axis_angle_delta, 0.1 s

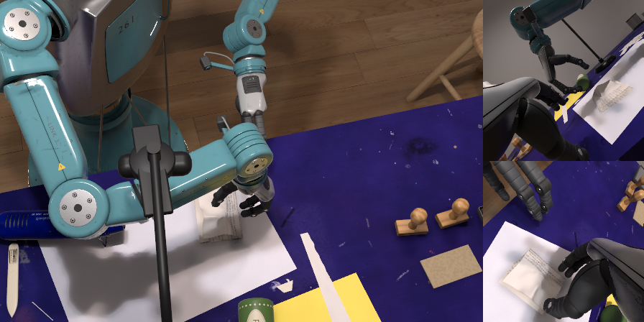R 486 -193 834, -39 -34 -85, 69 51 -52, 50, tips 15 15 124, 21 79 126, 4 79 125. L 446 -44 813, 37 -44 -82, -53 63 -58, 79, tips 15 0 124, 21 -94 126, 4 -93 125. Camera 720 -727 2065, -19 45 -88, 87 50 7

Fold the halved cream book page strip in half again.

right position: -2.0 -1.1 -0.7; rotation: 0.66 -0.75 0.05 4.2; gripper: 5.0; thumb: 0.0 0.0 0.0; middle: 0.0 0.1 0.0
left position: 0.0 0.0 0.0; gripper: 7.9; thumb: 0.0 0.0 0.0; index: 0.0 0.0 0.0; middle: 0.0 0.1 0.0
